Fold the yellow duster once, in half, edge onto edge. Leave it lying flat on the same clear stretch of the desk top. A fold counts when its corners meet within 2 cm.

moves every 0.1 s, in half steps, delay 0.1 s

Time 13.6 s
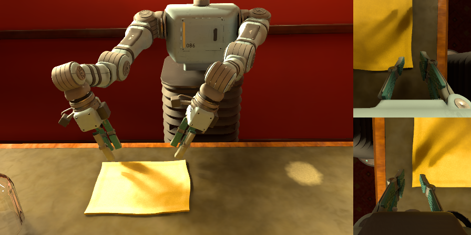C527 R452611423530595506502505400037e450568477 L501611422456590506498492600037e548562475

R499530502493500502500 L498530499496500502500
R500524500 L500524500
R500518500497500500491 L501518498499500502491
R501510496 L501510496497500500500
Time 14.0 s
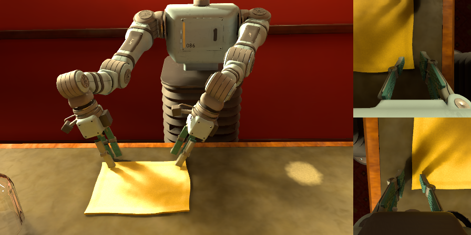C527 R452616423529596502502502400037e449573479 L501616422455589504499494600037e548565476

R500510490500500500482 L500510490496500499482
R501512483 L499512482493500499500
R500510477500500500490 L499512479493500499490
R500510477 L499512479492500501500
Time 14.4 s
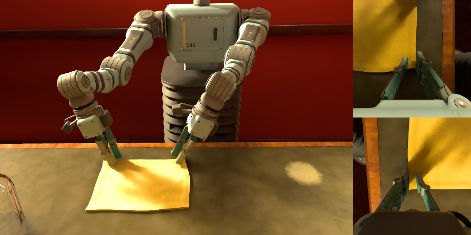C527 R452616422529596502502502400020e450571478 L501616422455589502499497600020e549564476

R499510479498500499494 L499512479493500499494
R499508482 L499512482494500501495
L498510486
R500506490500500500500 L499510489497500500500
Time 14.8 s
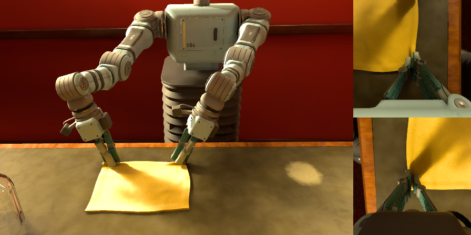C527 R452616419529596501501501400004e451566476 L501616419455589498499501600003e549564476

L499508492
R501504493 L501506493
R499500494 L499502494
R499490494 L499494494
